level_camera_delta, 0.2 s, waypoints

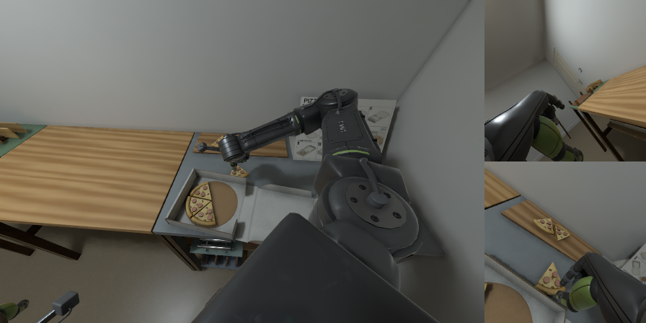R -27 523 463, 0 100 1, 17 -1 98, 2, tips 15 33 125, 16 57 126, 7 43 74, -10 40 66, -22 39 60. L -505 441 37, -61 71 36, 61 71 -36, 57, tips 15 2 125, 15 -96 126, 6 -44 74, -10 -40 66, -21 -39 60. Base. Head -44 47. Camera 1443, 0 73 68, 100 0 0

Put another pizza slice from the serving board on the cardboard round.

R501502505500483500544t500467499i498534499m500500500r500500500l501500500 L500500500500500500499t500500500i500500500m500500500r500500499l500500500 B500500500 E500500
